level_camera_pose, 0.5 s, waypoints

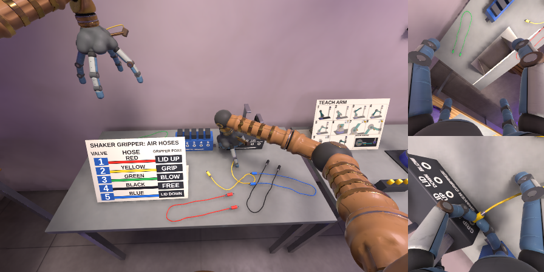R 168 737 670, 29 93 25, -95 30 -3, 6, tips 0 -12 162, 115 0 177, 1 13 163, -150 -2 153. L -361 306 633, 0 100 0, 100 0 4, 195, tips 0 110 179, 110 0 179, 0 -110 179, -110 0 179. Base. Camera 783, 0 70 72, 100 0 0
R542684418529593525405530497006t500500500i500500500m500500500r500500500 L410576408500600500600500504195t500500500i500500500m500500500r500500500 B500500500

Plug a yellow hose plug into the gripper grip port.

R542685417529594520405531495000t500505496m496486488r508502507
